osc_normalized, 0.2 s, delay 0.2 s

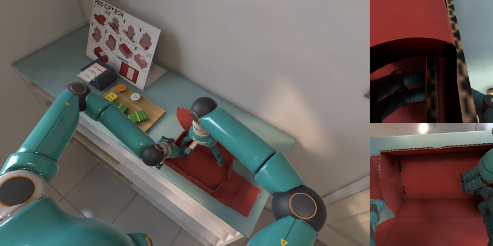R 498 11 964, 5 -9 -99, -3 100 -9, 126, tips 0 -75 145, 12 73 146, -12 74 147. L 525 134 841, 67 6 -74, -6 100 2, 6, tips 0 10 126, 12 -13 128, -12 -13 129. Base. Camera 158 -110 1645, 49 29 -82, 59 -80 7

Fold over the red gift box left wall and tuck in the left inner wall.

[-0.033, -0.189, -0.026, 0.114, -0.062, 0.311, -1.00, 0.000, 0.000, 0.000, 0.000, 0.000, 0.000, 0.000, 0.000, 0.000, 0.000, 0.000, 0.000, 0.000, 0.000, 0.000, 0.86, 0.000, 0.014, 0.009, 0.000, -0.014, 0.002, 0.000, -0.013, 0.009, 0.000, 0.000, 0.000]
